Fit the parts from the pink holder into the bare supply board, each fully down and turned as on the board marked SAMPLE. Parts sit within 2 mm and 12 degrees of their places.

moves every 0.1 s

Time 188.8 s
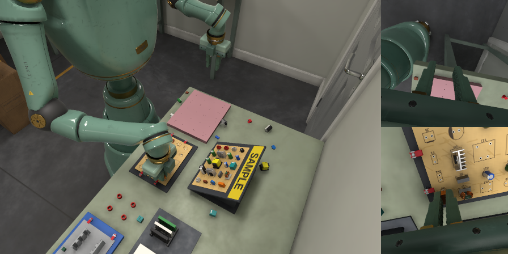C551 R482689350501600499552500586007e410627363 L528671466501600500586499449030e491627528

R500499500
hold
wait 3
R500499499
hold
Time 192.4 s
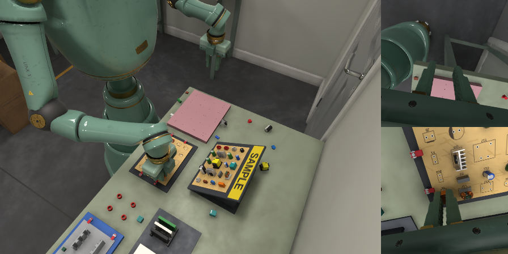C551 R482689350502600499552500586007e410627363 L528671466501600499586499449030e491627528

R500501500
hold
hold
R500498500
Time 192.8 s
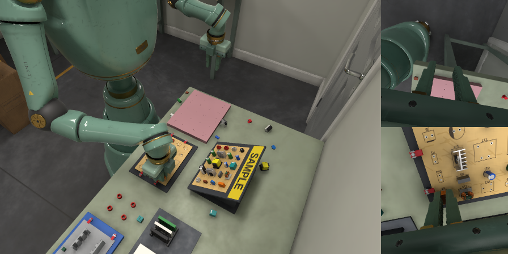C551 R482690349501600499552500586007e410627363 L528671466501600499586499449030e491627528

R500496500
hold
R500499501
hold
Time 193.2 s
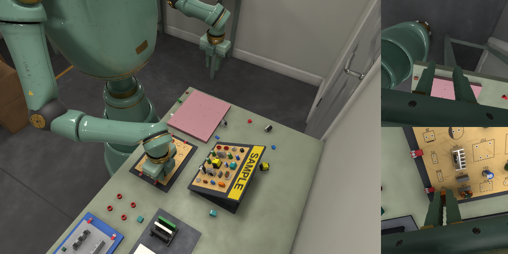C551 R482689350502600499552500586007e410627363 L528671466501600499586499449030e491627528

hold
hold
hold
R500500500
hold
R500500500
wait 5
R500500499
hold
hold
hold
hold
R499500500
hold
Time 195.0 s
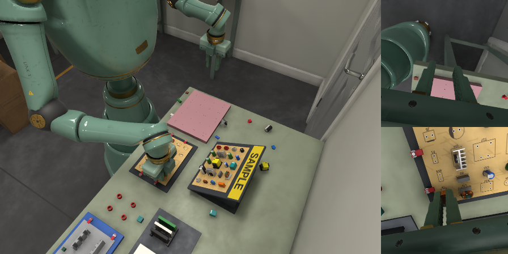C551 R482689349502600499552500586007e410627363 L528671466501600499586499449030e491627528

hold
hold
hold
R500499500
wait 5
R500501501
R500502501
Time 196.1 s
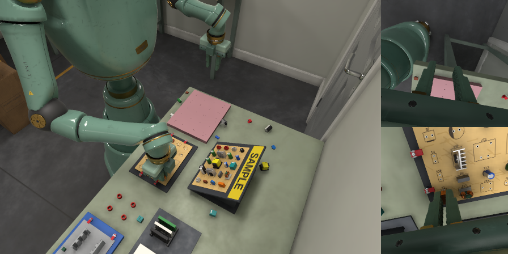C551 R482689349502600499552500586007e410627363 L528671466501600499586499449030e491627528

hold
R500501501
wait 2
R499500500
hold
R499501500
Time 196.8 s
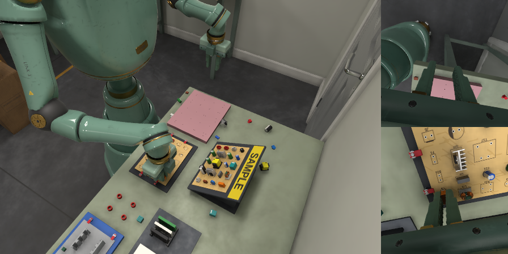C551 R482690350502600499552500586007e410627363 L528671466501600499586499449030e491627528

R499502500
R499502500
R499502500
hold
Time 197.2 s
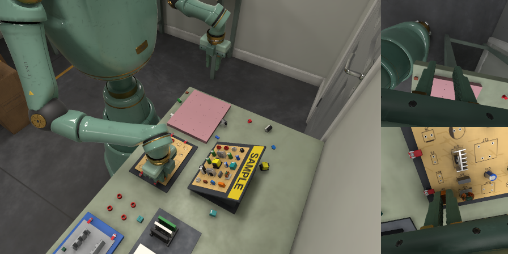C551 R482690349502600499552500586007e410627363 L528671466501600499586499449030e491627528

hold
R500501500
hold
hold
R499500500500500500506
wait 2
